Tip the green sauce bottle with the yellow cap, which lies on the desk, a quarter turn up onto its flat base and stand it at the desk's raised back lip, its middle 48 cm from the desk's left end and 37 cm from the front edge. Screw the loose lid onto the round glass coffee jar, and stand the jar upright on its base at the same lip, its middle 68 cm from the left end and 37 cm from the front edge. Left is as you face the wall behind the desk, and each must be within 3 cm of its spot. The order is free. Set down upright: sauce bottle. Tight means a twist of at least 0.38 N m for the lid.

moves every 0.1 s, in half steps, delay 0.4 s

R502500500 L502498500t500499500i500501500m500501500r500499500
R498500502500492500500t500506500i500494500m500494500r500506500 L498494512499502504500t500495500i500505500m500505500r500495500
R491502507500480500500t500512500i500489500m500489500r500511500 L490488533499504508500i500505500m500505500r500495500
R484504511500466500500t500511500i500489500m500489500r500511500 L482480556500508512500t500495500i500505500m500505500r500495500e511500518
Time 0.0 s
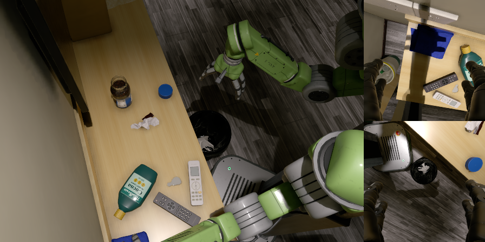C564 R552724393499600500413499550126t518426647i518574647m482574647r482426647e622689376 L489724246497600501446498584126t518574647i518426647m482426647r482574647e556690275

R477506514500456502500t500509499i500490499m500490499r500510499 L473474576499510518500t500497500i500504500m500504500r500496500e516496525
R473506516500448502500t500499501i500496501m500496501r500504501e472506509 L468470592498512522500t500497500e518502527
R470508519502444500500t500508502i500483502m500483502r500517502 L469470598500514524500t500498501i500505501m500505501r500495501
R470508519502442500500t500498500i500499500m500499500r500501500 L469470598500514524500t500492502i500515503m500515503r500485503
R469506517500440502500t500502499 L469474598500514524500t500500501i500502500m500502500r500498500
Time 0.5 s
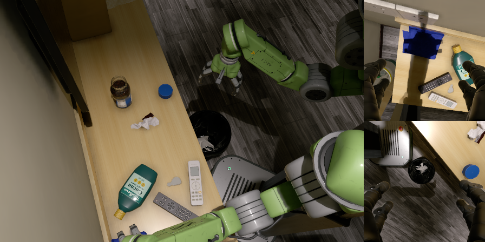C564 R549724395499600499405500532109t518438647i518562647m482562647r482438647e620689377 L486721254490600500451495587120t518568647i518432647m482432647r482568647e557690278

R469506517500440502500t500500499i500500499m500500499r500500499 L473476599500514524500t500495501i500507501m500507501r500493501
R469506517502442502500t500512501i500484500m500484500r500516500 L477478599500514526500t500503498i500492498m500492498r500508498
R469506517502442502500t500501499i500502499m500502499r500498499e468508511 L478482602499516528500e504516511
R469508517500440502500t500498499 L480486604499516528500
R469508517500440502500 L482488604499516528500
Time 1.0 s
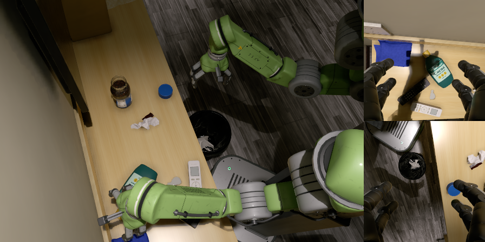C564 R540727400500600499403499478100t518440647i518556647m482556647r482444647e611689379 L475713281469595500464488592106t518563648i518442648m482442648r482558648e560694285

R469506517502440500500 L486492605501516529500t500501500
R469506517502442500500i500502500m500502500r500498500 L490498604501516529500
R469506517502442502500 L492502604499518530500
R469508517500440502500 L496506605498518532500
R469508515500440502500 L500510606498518532500
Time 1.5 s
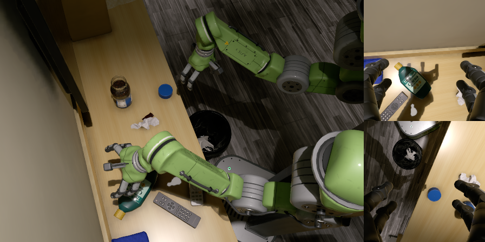C564 R531729404500600499426499432098t518442647i518556647m482556647r482444647e602688382 L469709307448585504480483596114t518565646i518435647m482435647r482565647e562700291

R469506515502442502500 L504514604499518530500
R469506517502442502500 L508520605499518530500
R469506517500442502500 L511526601498518532500
R469506515502442502500 L516532598498518532500
R469506515502440502500 L520536597498520532500
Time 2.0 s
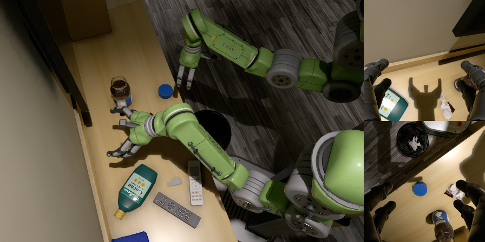C564 R521732409500600499480499402100t518442647i518558647m482558647r482442647e593685385 L466710340426566513502483598115t518566647i518435647m482435647r482565647e567708295

R469506517502440502500 L522540595498520532500
R469506517502442502500 L527544592499518530500
R471506515500444502500 L529548588499518530500
R473506514500450502500 L531548580497516528500
R478504510502458502500 L529544568498514524500
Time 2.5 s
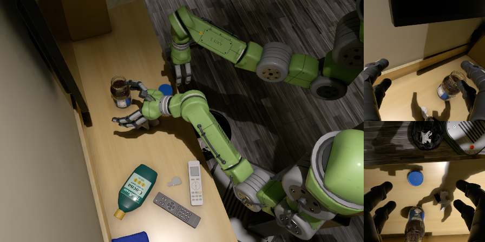C564 R512734413500600499531499405100t518442646i518558647m482558647r482442647e585682389 L468716366414546524520488597115t518566647i518435647m482435647r482565647e571713296

R483502507502466500500 L523536553499512520500
R487502506502474500500 L518526536500510514500
R493500503502484502500 L511514520499506508500
R500500500
R502498498500498500500
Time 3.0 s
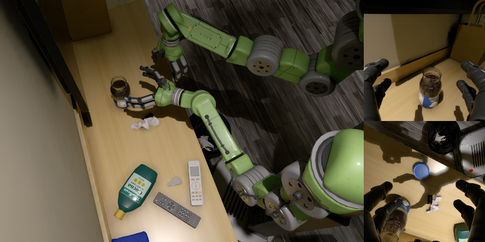C564 R504736417500600499573500432100t518442646i518558647m482558647r482442647e577679392 L475728390410523536536497593115t518566647i518435647m482435647r482565647e571717300

R502498498
hold
hold
hold
R502496498 L503498496
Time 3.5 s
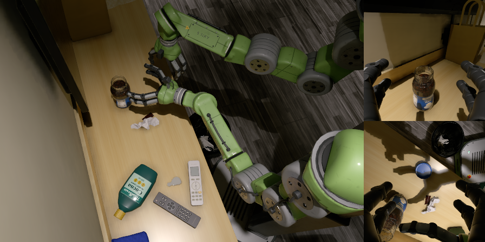C564 R502736418500600500582500443100t518442646i518558647m482558647r482442647e575678392 L478732395410517540541500591115t518566647i518435647m482435647r482565647e571718302

L503496496
hold
L500498498
hold
R500500498 L500500498
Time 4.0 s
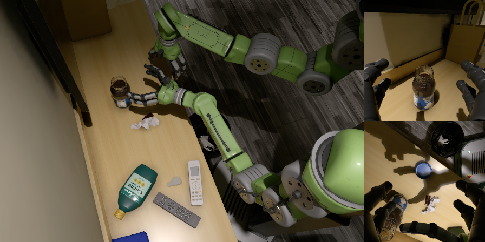C564 R502736418500600500582500443100t518442646i518558647m482558647r482442647e575678393 L478732395410518540541500591115t518566647i518435647m482435647r482565647e571718302

R500508498 L502508498
R502520498e500516500 L502520498e500520502
R502532498e500532500 L502532498e500540502
R502544498e500546500 L500544498e500550502
R500552498e500550500 L500552500e498548502
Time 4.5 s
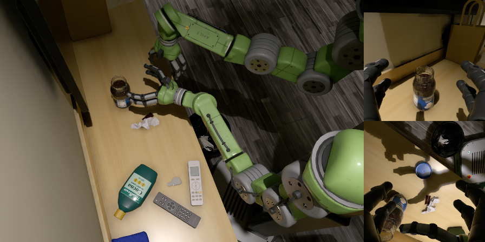C564 R502736418500600500582500443100t518442646i518558647m482558647r482442647e575678393 L478731395410518540541500591115t518566647i518435647m482435647r482565647e571718302

R502556498e500552500 L502556498e500546502
R502550498e500548500 L502552498e500546500
R502542498e500544500 L502542498e500544502
R502540498e500544500 L502540498e498542502
R500538498e498542502 L502538498e500542502
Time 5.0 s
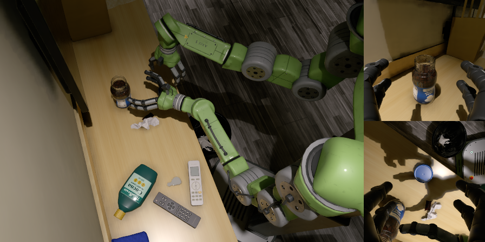C564 R502747418500600500582500443100t518442646i518558647m482558647r482442647e575687392 L477742395410518540541500591115t518566647i518435647m482435647r482565647e571727302

R500540498e498542502 L500540498e498542502
R502540498e500542500 L500540500e498542502
R502540498e500540500 L500538500e500542502
R502532498e498536502 L502532498e500542500
R500520500e498528502 L502520498e500532500
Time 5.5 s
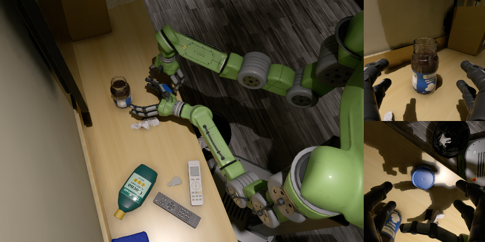C564 R502761418500600500582500443100t518442646i518558647m482558647r482442647e575700392 L478756395410518540541500591115t518566647i518435647m482435647r482565647e571740302

hold
hold
hold
hold
L500500498
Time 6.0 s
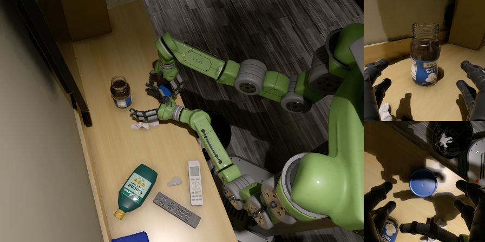C564 R502770418500600500582500443100t518442646i518558647m482558647r482442647e575710392 L478764395410517540541500591115t518566647i518435647m482435647r482565647e571751302

R502502498t500505500i500496500m500496500r500504500 L498502500t500496500i500503500m500503500r500497500
R502510498t500507500i500491500m500491500r500509500 L487506506t500494500i500504500m500504500r500496500
R502520498t500506500i500489500m500489500r500511500 L473510514i500504500m500504500r500496500
R500528500t500502500i500495500m500495500r500505500 L460518519t500497500i500504500m500504500r500496500
R500534500i500496500m500496500r500504500 L452520522502500500500t500498500i500504500m500504500r500496500
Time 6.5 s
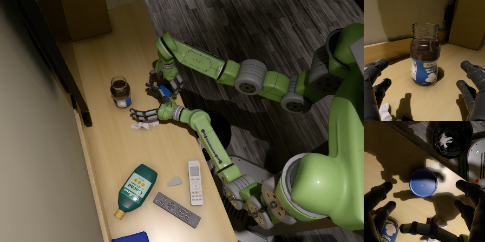C564 R502769418500600500582500443100t518442646i518558647m482558647r482442647e575710393 L478765395410518540541500591115t518566647i518435647m482435647r482565647e571751302

R500532500t500501500 L452516522i500504500m500504500r500496500
R502528498t500503500 L458512519t500498500i500503500m500503500r500497500
R502522498t500505500 L463508516i500500499m500500499r500500499
R502520498i500494500m500494500r500506500 L467504515t500496501i500508501m500508501r500492501
R502518498i500499500m500499500r500501500 L472504511t500499500i500501500m500501500r500499500
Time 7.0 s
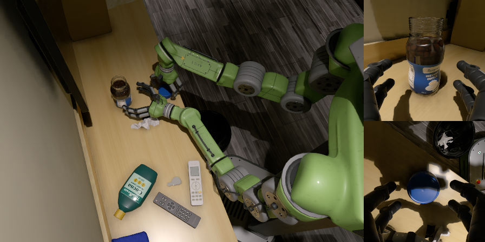C564 R502777418501600500582499443084t518448647i518548647m482548646r482452646e574713393 L467769400410517540540500591102t518559647i518441647m482441647r482559647e566749309

R500512498t500503500i500496500m500496500r500504500 L478502508t500496501i500507501m500507501r500493501
R500506498t500501500i500503500m500503500r500497500 L489502504t500500499i500498500m500498500r500502500
hold
R502498498t500499500
Lt500501500
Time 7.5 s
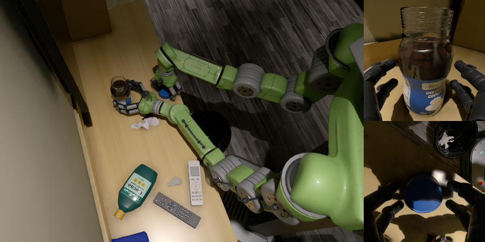C564 R502783418500600500582500443076t518453647i518544647m482544647r482456647e575716393 L457771404410517540541500591094t518556647i518446647m482446647r482554647e558745317

hold
Rt500501500i500499500m500499500r500501500 Lt500498500
Rt500505500i500495500m500495500r500505500 Lt500493500i500503499m500503499r500497499
Lt500494500
Rt500505500i500495500m500495500r500505500 Li500504500m500504500r500496500
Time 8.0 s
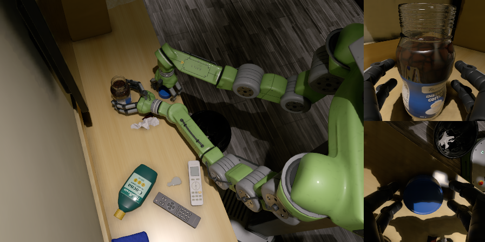C564 R502783418500600500582500443077t518453647i518547647m482547647r482453647e575717393 L457771405410517540541500591095t518556646i518445647m482445647r482555647e557745318

Rt500505500i500495500m500495500r500505500 Li500505500m500505500r500495500
Rt500505500i500495500m500495500r500505500 Lt500499500i500506500m500506500r500494500
Rt500505500i500495500m500495500r500505500 Lt500498500
Rt500505500i500495500m500495500r500505500 Lt500497500i500505500m500505500r500495500
Rt500505500i500495500m500495500r500505500 Lt500497500i500505500m500505500r500495500
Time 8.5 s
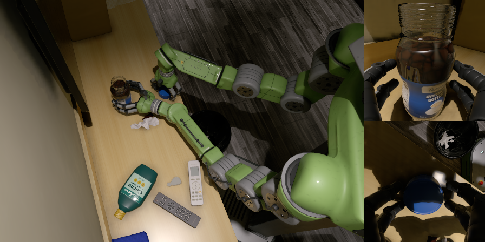C564 R502783418500600500582500443067t518459647i518542647m482542647r482458647e575717393 L456771405410517540541500591086t518550646i518448647m482448647r482552647e557745318

Rt500505500i500495500m500495500r500505500 Lt500497500i500505500m500505500r500495500
Rt500505500i500495500m500495500r500505500 Lt500497500i500500501m500505500r500499500
Rt500501500i500499500m500499500r500501500 Lt500501500i500502500m500502500r500498500
Rt500511498i500484497m500484497r500515497 Lt500490499i500518498m500517498r500483498
Rt500520494i500471491m500470491r500529491 Lt500479498i500533494m500531494r500468494
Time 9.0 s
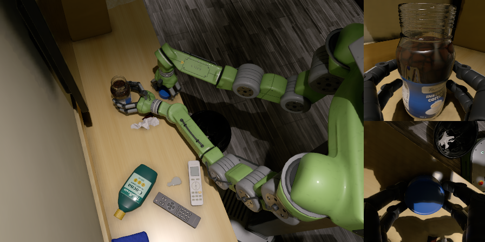C564 R502783418500600500582500443053t518466647i518535647m482535647r482465647e575717393 L456771405410517540541500591077t518547646i518455646m482456646r482545646e557745318

Rt500527491i500463486m500462486r500537486 Lt500472496i500540490m500539490r500460490
R502486498 L502492498t500474496
R502464498500498502500r500535487 L502486498
R502440498500482502500 L502476498
R502418498500462500500 L502464498
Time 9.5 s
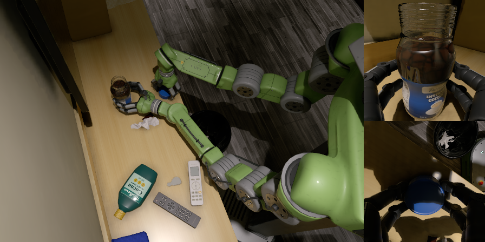C564 R502783418500600500582500443048t519468647i518533646m482533646r482467646e575717393 L456771405410517540541500591073t518545646i518457646m482458646r482543646e557745318

R502404498502448498500 L513464494
R502398498500440498500 L526466490
R503398496500438498500e489452504 L539478486
R502396498500438500500 L545486484500500500500
R502398498500438500500 L548496482
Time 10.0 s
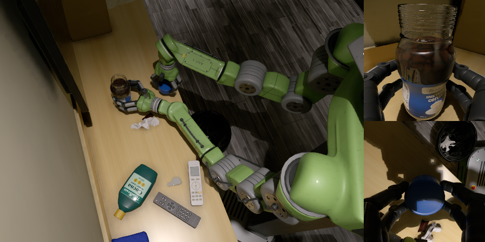C564 R502769419499600500592501460047t519469646i518532646m482533646r482468646e575712392 L457767405410517540541500591071t518544646i518457646m482459646r482543646e558745317

R502400498500438498500e483454507 L545498484
R492416490500438498500e473472505 L541500485
R475446479500440498500e465474502 L535506488500500500500
R455480468500440500500e458480495 L524514492e510510488
R438510457500438500500e447498491 L513520494e503508496
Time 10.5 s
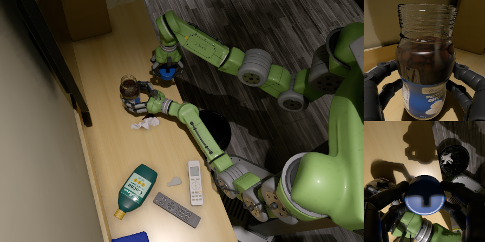C564 R502741419499600500598501517047t519469646i518532646m482533646r482468646e574697393 L468764401410518540541500591071t518544646i518457646m482459646r482543646e564747311

R431526452500440500500e441508488 L507520497e500504500
R430524449500440502500 L502514498e498500502
R435520452500444502500 L502512498e498502502
R444514458501452504500 L502506498
R459510469501464504500e466504488 L502504498e498498502
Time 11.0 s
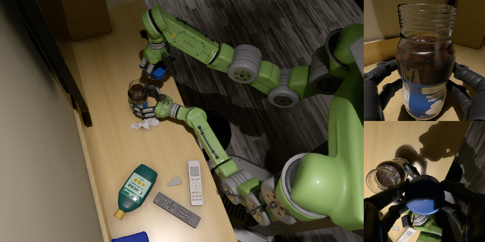C564 R491734411501600500572500569047t519469646i518532646m482533646r482468646e564691392 L475768399410518540541500591071t518544646i518457646m482459646r482543646e569750306

R472508477499474504500e475508494 L502504498e497498504
R484506487499484504500 Le497500504
L502500500
R502500498
hold
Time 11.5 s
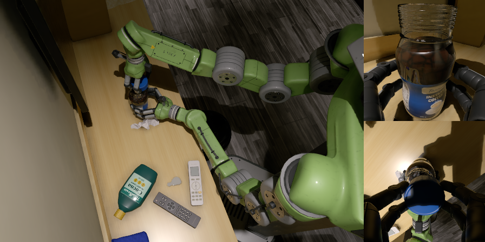C564 R475739400501600500536499593047t519469646i518532646m482533646r482468646e551689388 L475771399410518540541500591071t518544646i518457646m482459646r482543646e569750306

hold
R502498500
R502500500
R500504500
R500508500
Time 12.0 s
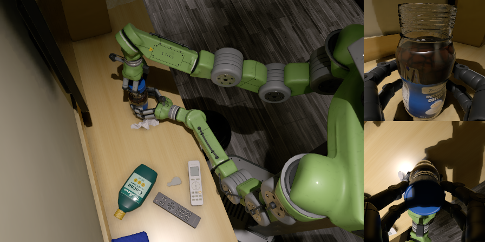C564 R474740399500600500531500595047t519469646i518532646m482533646r482468646e550690387 L475771399410518540541500591071t518544646i518457646m482459646r482542646e568750307

R502508500
R502508500
R502510500
R504510501
R504510499
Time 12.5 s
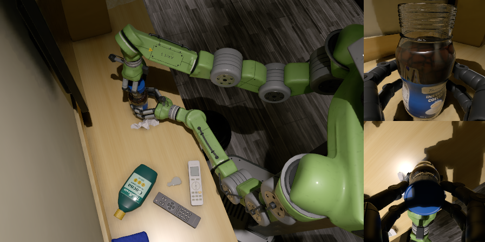C564 R473741399500600500531500595047t519469646i518532646m482533646r482468646e549690387 L474771399410518540541500591071t518544646i518457646m482459646r482542646e568750307

R502510498
R502510498
R502510500
R504510501
R504508501
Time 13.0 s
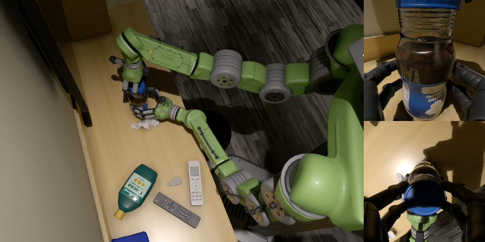C564 R473744399499600500531500595047t519469646i518532646m482533646r482468646e549692387 L475771399410518540541500591071t518544646i518457646m482459646r482542646e568750307

R502508498
R502508498
R502504500i501465487m501464487r501535487
R502502500
Ri501465487m501464487r501535487
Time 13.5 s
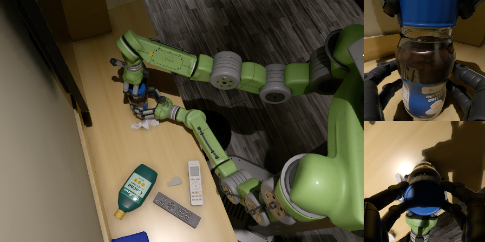C564 R473747399499600500531500595047t519469646i518532646m482533646r482468646e550694387 L475771399410518540541500591071t518544646i518457646m482459646r482542646e568750307

Ri501465487m501464487r501535487
R502502500500504500500i501465487m501464487r501535487
R502502500500524500500i501465487m501464487r501535487
R502502500500548500500i501465487m501464487r501535487
R502502500500578500500i501465487m501464487r501535487
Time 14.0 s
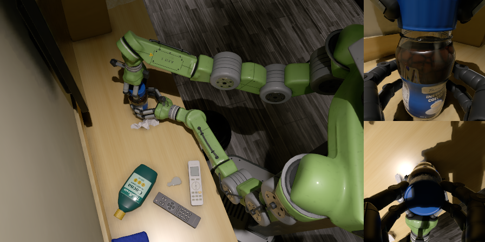C564 R473748399499600500531500595047t519469646i518532646m482533646r482468646e550695387 L475771399410518540541500591071t518544646i518457646m482459646r482542646e568750307

R502502500500598500500i501465487m501464487r501535487
R502502500498608500500i501465487m501464487r501535487
R502502500498608500500i501465487m501464487r501535487
R502502500500608500500i501465487m501464487r502535487
R504502501500610500500i502465487m502464487r502535487
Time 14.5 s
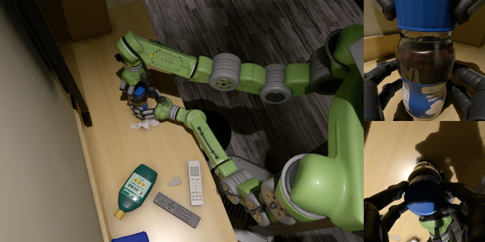C564 R473748399499600500570500572047t519469646i518532646m482533646r482468646e549697387 L475771399410518540541500591071t518544646i518457646m482459646r482542646e568750307

R504502499500610500500i502464487m502464487r502535487
R502502498500608500500i502465487m502464487r502535487
R502502498500608500500i502465487m502464487r502535487
R502502498500610500500i502464487m502464487r502535487
R502502498500610502500i502465487m502464487r502535487
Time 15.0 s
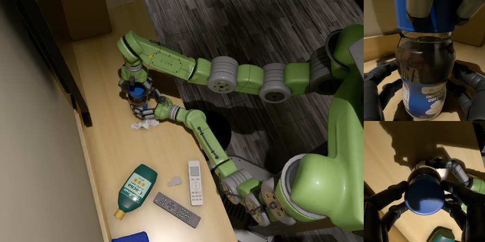C564 R473748399500600500599500488047t519469646i518532646m482533646r482468646e548701388 L475771399410518540541500591071t518544646i518457646m482459646r482543646e568750307

R502502498500608502500i502465487m502464487r502535487
R502502498498608500500i502465487m502464487r502535487
R502502498498610500500i502465487m502464487r502535487
R502502498500610500500i502465487m502464487r502535487
R502502498500608500500i502465487m502464487r502535487
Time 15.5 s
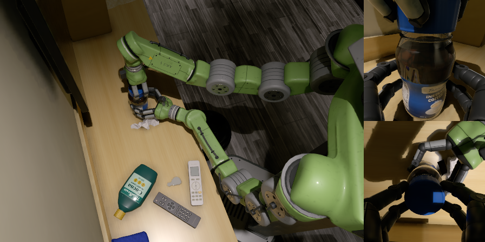C564 R474748399499600500532501405047t519469646i518532646m482533646r482468646e548705387 L475771399410518540541500591071t518544646i518457646m482459646r482542646e568750307

R502502498500608500500t499525491i502465487m502464487r502535487
R502502498500606502500i502465487m502464487r502535487
R502502498500598502500i502465487m502464487r502535487
R502502498500586500500i502465487m502464487r502535487
R500502498500574500500i502465487m502464487r502535487
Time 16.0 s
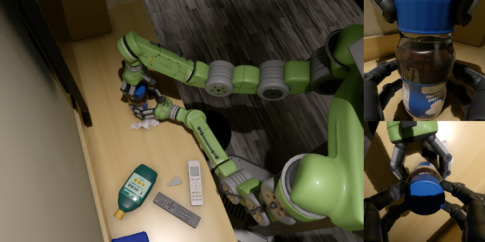C564 R474748399500600500436500424047t519469646i518532646m482533646r482468646e547707388 L475771399410518540541500591071t518544646i518457646m482459646r482543646e568750307

R502502498500564500500i502465487m502464487r502535487
R502502498500554500500i502465487m502464487r502535487
R502502500500548502500i502465487m502464487r502535487
R502502500500544502500i502465488m502464487r502535488
R502502500500542500500i502465488m502464487r502535488
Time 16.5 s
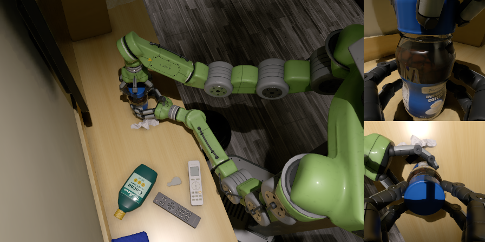C564 R474749399500600500400500495047t519469646i518532646m482533646r482468646e547708387 L474771399410518540541500591071t518544646i518457646m482459646r482542646e568750307

R502502498500538500500i502466488m502464487r502535488
R502502498500534500500i502466488m502464487r502535488
R502502500500526500500i502466488m502464487r502535488
R502502500500520500500i502466488m502464487r502535488 Li499540489m499539489r499463491
R504502501500518502500i502466488m502464487r502535488
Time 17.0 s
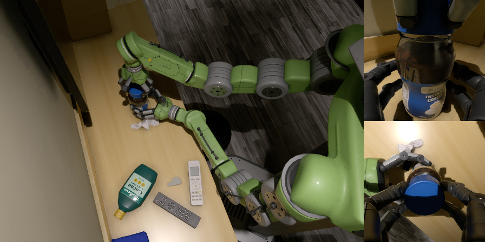C564 R473749399500600500406500534047t518468646i518532646m482533646r482468646e547709388 L474771399411518541542500591071t518544646i518457647m482458646r482542646e568750306

R502498500500500500500i502466488m502464487r502535488 L502498500500500500500i499540489m499541489r499463492
Ri502466488m502464487r502535488
Ri502466487m502464487r502535487
Ri502466487m502465487r502535487
Ri502466487m502465487r502535487
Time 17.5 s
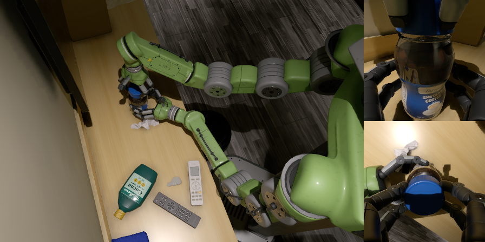C564 R473749399500600500411500545047t518468646i518531646m482533646r482468646e547709388 L474771399412518544544500590071t518542646i518455647m482457647r482541645e568750306

Rt500522493i502471490m502469490r502531490
Rt500510498i501487497m501487497r501513497
Rt500499500i500500501m500500501r500500501
R502496498t500499500i500501500m500501500r500499500
Rt500499500i500502500m500502500r500499500 Lt501478496i499541489m499541489r499463492
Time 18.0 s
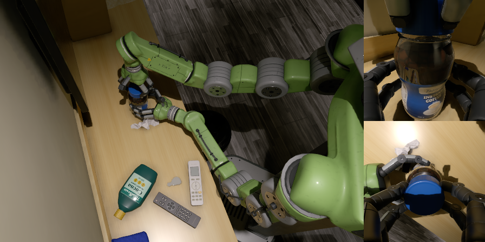C564 R473749399500600500410500543047t518468646i518531646m482533646r482468646e546708388 L474771399412519544545500589071t518542646i518455647m482457647r482541645e569750305

R502494498t500499500i500502500m500502500r500499500
Rt500497500i500505500m500504500r500497500 Li499542488m499541489r499463492
R504492499t500490500i500511500m500509500r500490500
R504490501t500485500i500515500m500514500r500483499
R504478501t500483500i500518500m500517500r500480499 Li499540489m499540489r499463492
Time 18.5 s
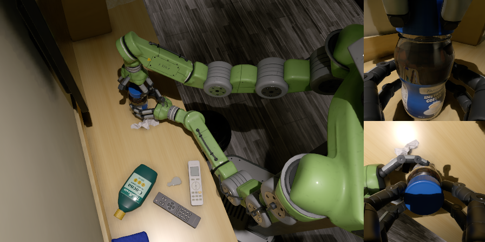C564 R473748399500600500410500544053t518465646i518534646m482535646r482465647e546708388 L474771399412519544544500590071t518542646i518456647m482457647r482541646e569750305

R504460501t500484500i500518500m500518500r500483500 L500496500
R511446518505498507500 L502482500
R523440545510494514500e522496512 L500464498e500500502
R535450567515492521500r500499500 L485446493502498502500
R542466584520492528500e557532522 L464442486502494502500e493498503
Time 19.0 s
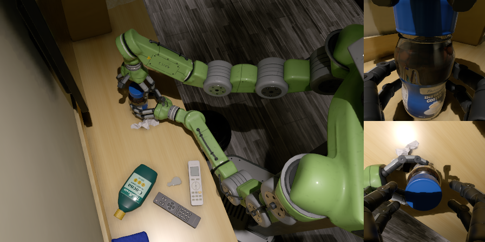C564 R473744399500600500411500545087t518448646i518551647m482551647r482446646e546707388 L474771399412519543544500590071t519542646i518456647m482458647r482542646e569750306

R543478591523492528500e561546523 L439462475500490500500i499540489m499539489r499462491
R541478592523492528500 L420484468500488500500
R541478594523490530500 L411498462500488500500
R539480590521490530500 L411500462500488500500
R537482581520492526500 L413496463502488500500
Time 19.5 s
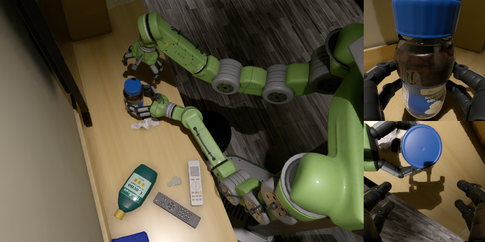C564 R480732416480597512410477538104t518440646i518560647m482560647r482439647e554710392 L469762397410518540541500591071t519543646i518457646m482458647r482542646e568750306

R533484569519494521500 L417498463500488500500
R526486551513496517500 L428508469500490500500
R518492536508498512500 L443520476500492500500
R511494520505498507500 L468530484
L491534492
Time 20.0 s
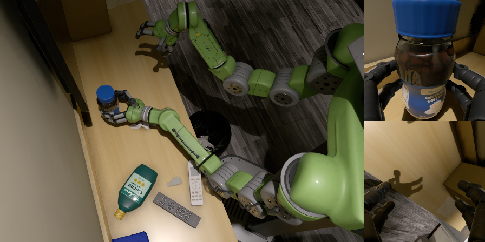C564 R488727441454584527418448523104t518440646i518560647m482561647r482440647e569724399 L444762386406519530530500595071t519543646i518457646m482458647r482542646e557747311

L502528498
L504516499
hold
L502500498
hold
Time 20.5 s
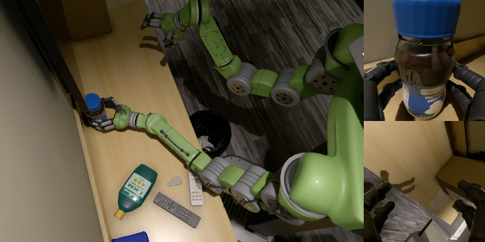C564 R491725448447579531422440518104t518440646i518560647m482561647r482440647e574728402 L433770382405519525526500597071t519543646i518457646m482458647r482542646e549744314

hold
Lt500480497i499534492m499534492r499467494
Lt500492499i500515498m500515498r500486499
Lt500501500i500500501m500499500r500500501
L504498499t500501500i500499500r500501500
